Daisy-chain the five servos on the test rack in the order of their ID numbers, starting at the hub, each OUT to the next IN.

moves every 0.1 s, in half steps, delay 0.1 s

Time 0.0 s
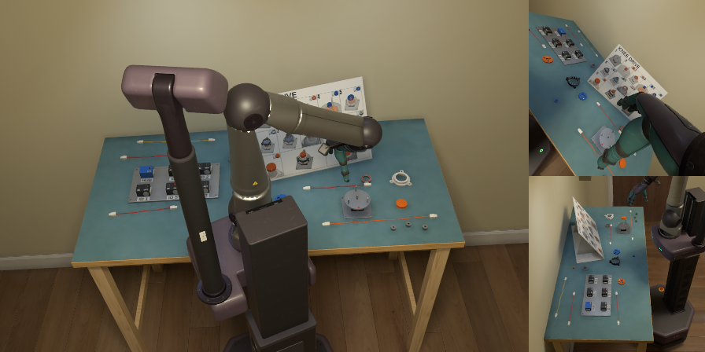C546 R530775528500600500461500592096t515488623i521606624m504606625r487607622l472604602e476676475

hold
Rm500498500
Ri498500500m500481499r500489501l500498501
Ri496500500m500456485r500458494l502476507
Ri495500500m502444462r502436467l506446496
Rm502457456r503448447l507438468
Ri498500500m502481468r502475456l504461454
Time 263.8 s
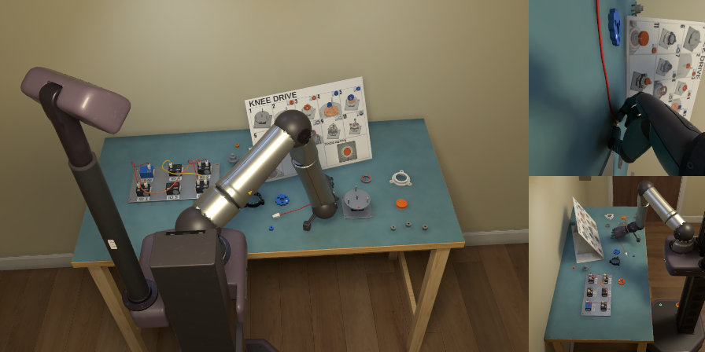C546 R531853570555569547440493580002t517533605i519557606m506544567r490541559l479540554e499732519

Rt501502499i501496498r500501498l500501498
Rt501503499m500501498
Rt501503498i501495497r499501499l500501499
Rt501504498i501494497m500501499r499501499
hold
Rr500501499
R498496500
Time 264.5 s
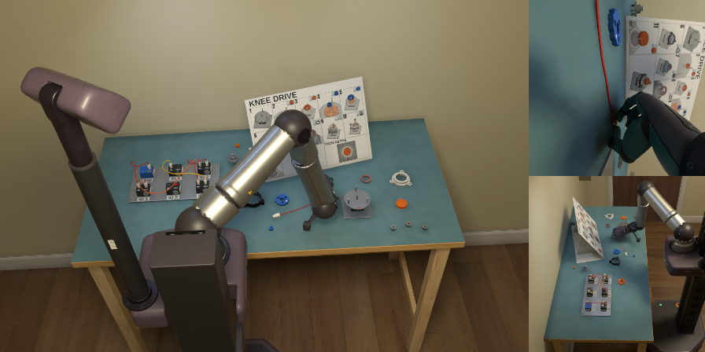C546 R531853570555569547440493580002t517534605i519558607m506545563r490542556l478542551e499732519

R498490500
R500482500
R500474498t500501499i500496498
R500472498t499500499i500498499
R498476498m500500501r500500501l500500501
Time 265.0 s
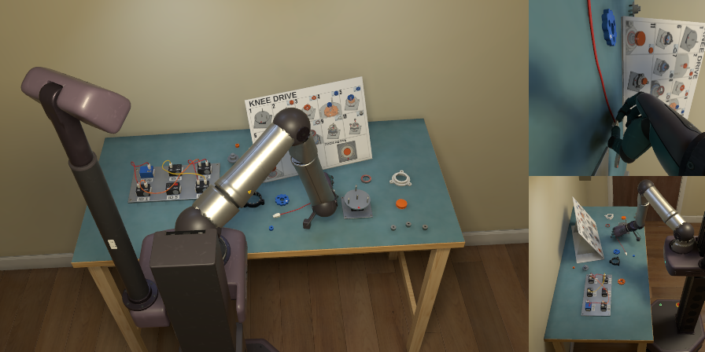C546 R531850570555569547440493580002t518534606i519557607m506545563r490543556l478542551e498730519

R498482498m500500502r500499502
Rt500502500i501497499l501499502
hold
hold
hold
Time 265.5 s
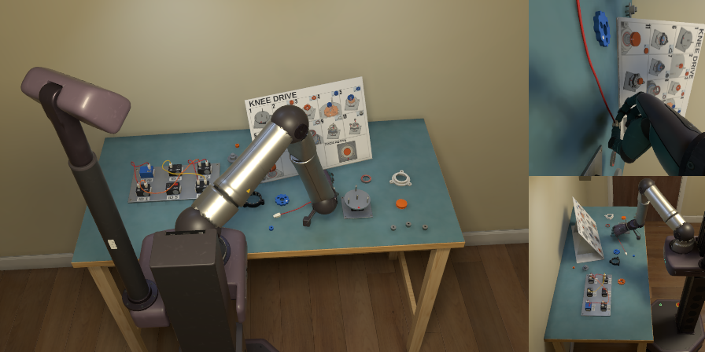C546 R531847570555569547441493580002t517534606i519557607m506545565r490542558l479541553e497727518

R494488496
R490478496500500502500t500504498i500495498
R484464493502504506500t500505498m500500499r500501499l500501499
R480452491501508512500r500501498
R471438487503514520500i501494497m500500498
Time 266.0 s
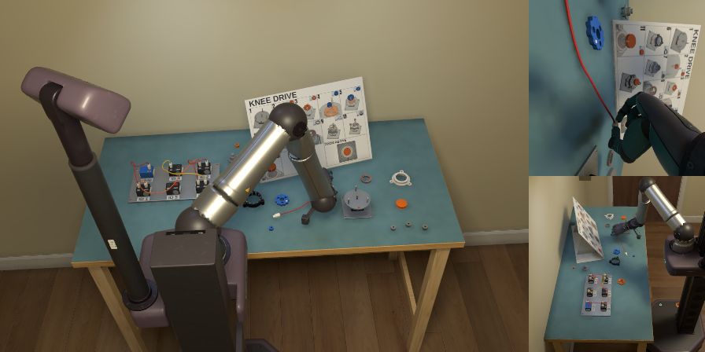C546 R529844570555570547442492581002t517534606i519557607m506545565r490542558l479541552e496724517

R465424484505516524500l500500499
R455410482507518528500
R449398479509518528500
R443390477509518528500
R441386475509518528500
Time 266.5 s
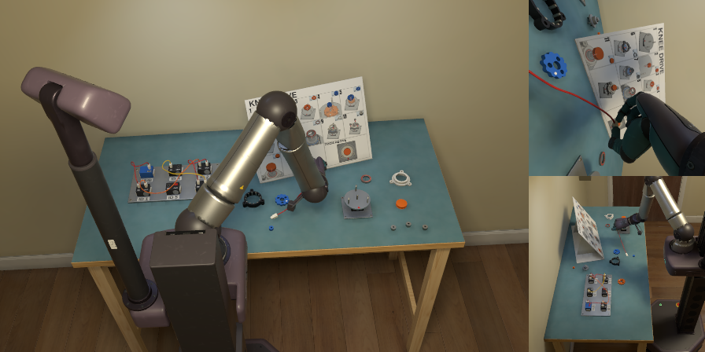C546 R522829567548576544453480586002t517534607i519557607m506545563r490543556l478541551e490709510

R437386475509518528500t500507497i501493497
R435386475511518529500t500505497i501495497
R429390478511518529500t500506497i501494497
R425394484511518529500t501505497
R414402494513516529500t501507496
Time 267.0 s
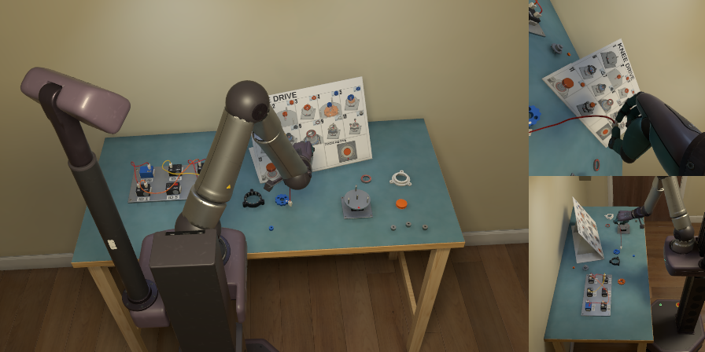C546 R508806562537582544470466589002t517534607i519557608m506545563r490543556l478541551e474690496

R408408501513516529500t501505497
R397420513513516529500
R393432521511518529500t500506497
R388446532511518529500t500505497
R388456544511518529500t500506497
